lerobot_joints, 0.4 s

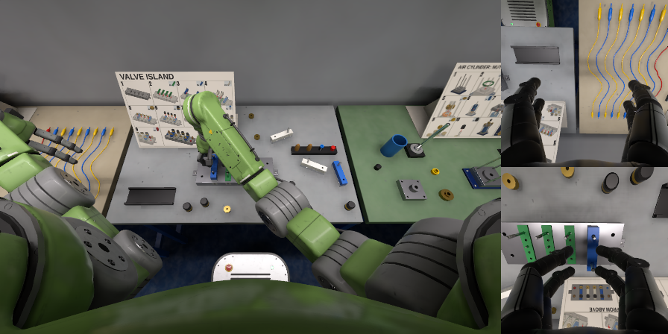R joints -40 11 49 50 125 141 72, 465 122 117, 0 1 -100, -4 100 0, 32, tips 18 -23 147, 18 25 146, -18 24 146, -18 -24 146. L joints 50 14 83 19 66 -155 -73, 401 576 252, 0 0 -100, 0 100 0, 126, tips 18 74 147, 18 -74 147, -18 -74 147, -18 74 147. Torso joints 778. Base. Head 0 62. Camera 97 4 756, 47 0 -88, 0 -100 0
{"right_j1.pos": -39.7, "right_j2.pos": 11.1, "right_j3.pos": 49.3, "right_j4.pos": 49.8, "right_j5.pos": 125.1, "right_j6.pos": 141.4, "right_j7.pos": 72.4, "right_grip.pos": 26, "right_thumb_x.pos": 18.5, "right_thumb_y.pos": -23.4, "right_thumb_z.pos": 147.0, "right_index_x.pos": 18.4, "right_index_y.pos": 24.9, "right_index_z.pos": 146.2, "right_middle_x.pos": -18.4, "right_middle_y.pos": 24.3, "right_middle_z.pos": 146.3, "right_ring_x.pos": -18.4, "right_ring_y.pos": -24.1, "right_ring_z.pos": 146.1, "left_j1.pos": 49.6, "left_j2.pos": 13.5, "left_j3.pos": 82.9, "left_j4.pos": 19.3, "left_j5.pos": 66.5, "left_j6.pos": -155.5, "left_j7.pos": -73.2, "left_grip.pos": 100, "left_thumb_x.pos": 18.4, "left_thumb_y.pos": 74.0, "left_thumb_z.pos": 146.6, "left_index_x.pos": 18.4, "left_index_y.pos": -74.1, "left_index_z.pos": 146.5, "left_middle_x.pos": -18.4, "left_middle_y.pos": -74.1, "left_middle_z.pos": 146.5, "left_ring_x.pos": -18.4, "left_ring_y.pos": 74.1, "left_ring_z.pos": 146.5, "t1.pos": 778.5, "forward.pos": 0.0, "left.pos": 0.0, "turn_left.pos": 0.0, "pan.pos": 0.0, "tilt.pos": 62.0}

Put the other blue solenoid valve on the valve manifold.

{"right_j1.pos": -29.4, "right_j2.pos": -1.0, "right_j3.pos": 60.2, "right_j4.pos": 53.1, "right_j5.pos": 121.1, "right_j6.pos": 146.1, "right_j7.pos": 57.0, "right_grip.pos": 27, "right_thumb_x.pos": 18.5, "right_thumb_y.pos": -24.2, "right_thumb_z.pos": 146.8, "right_index_x.pos": 18.4, "right_index_y.pos": 25.4, "right_index_z.pos": 146.2, "right_middle_x.pos": -18.4, "right_middle_y.pos": 24.3, "right_middle_z.pos": 146.3, "right_ring_x.pos": -18.4, "right_ring_y.pos": -25.2, "right_ring_z.pos": 146.2, "left_j1.pos": 49.6, "left_j2.pos": 13.5, "left_j3.pos": 82.9, "left_j4.pos": 19.4, "left_j5.pos": 66.4, "left_j6.pos": -155.4, "left_j7.pos": -73.2, "left_grip.pos": 100, "left_thumb_x.pos": 18.4, "left_thumb_y.pos": 74.0, "left_thumb_z.pos": 146.6, "left_index_x.pos": 18.4, "left_index_y.pos": -74.1, "left_index_z.pos": 146.5, "left_middle_x.pos": -18.4, "left_middle_y.pos": -74.1, "left_middle_z.pos": 146.5, "left_ring_x.pos": -18.4, "left_ring_y.pos": 74.1, "left_ring_z.pos": 146.5, "t1.pos": 778.5, "forward.pos": -0.2, "left.pos": -0.1, "turn_left.pos": 0.0, "pan.pos": 0.0, "tilt.pos": 61.9}
